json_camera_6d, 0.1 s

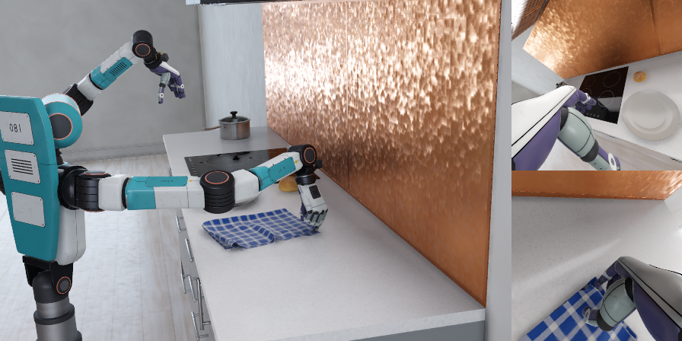R 171 166 1964, -24 81 54, 62 55 -56, 21, tips 15 19 122, 15 75 123, 6 36 87, -9 32 78, -18 32 70. L -294 -257 2183, 5 97 26, -56 24 -80, 93, tips 15 10 122, 21 -103 119, 4 -105 123, -13 -106 119, -28 -102 98. Camera 1615, -5 -96 -26
{"right": {"position": [0.171, 0.166, 1.964], "rotation": [0.751, -0.198, 0.630, 0.616, 0.555, -0.559], "gripper": 0.021, "thumb": [0.015, 0.019, 0.122], "index": [0.015, 0.075, 0.123], "middle": [0.006, 0.036, 0.087], "ring": [-0.009, 0.032, 0.078], "little": [-0.018, 0.032, 0.070]}, "left": {"position": [-0.294, -0.257, 2.183], "rotation": [0.830, 0.104, -0.548, -0.556, 0.240, -0.796], "gripper": 0.093, "thumb": [0.015, 0.010, 0.122], "index": [0.021, -0.103, 0.119], "middle": [0.004, -0.105, 0.123], "ring": [-0.013, -0.106, 0.119], "little": [-0.028, -0.102, 0.098]}}

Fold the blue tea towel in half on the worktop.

{"right": {"position": [0.163, 0.164, 1.971], "rotation": [0.752, -0.200, 0.628, 0.615, 0.555, -0.560], "gripper": 0.021, "thumb": [0.015, 0.019, 0.122], "index": [0.015, 0.076, 0.123], "middle": [0.005, 0.036, 0.086], "ring": [-0.009, 0.031, 0.078], "little": [-0.018, 0.032, 0.070]}, "left": {"position": [-0.295, -0.257, 2.183], "rotation": [0.830, 0.104, -0.548, -0.556, 0.241, -0.796], "gripper": 0.093, "thumb": [0.015, 0.010, 0.122], "index": [0.021, -0.103, 0.119], "middle": [0.004, -0.105, 0.123], "ring": [-0.013, -0.106, 0.119], "little": [-0.028, -0.102, 0.098]}}
